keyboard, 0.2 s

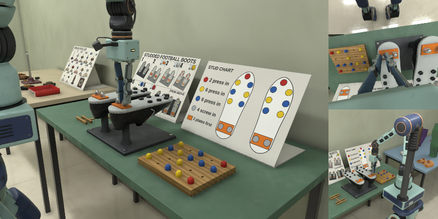R -131 230 876, -1 100 0, -74 0 67, 15. Base. Camera 404, 0 30 95, 100 0 0

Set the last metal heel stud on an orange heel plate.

> f2 s1 e2 x15
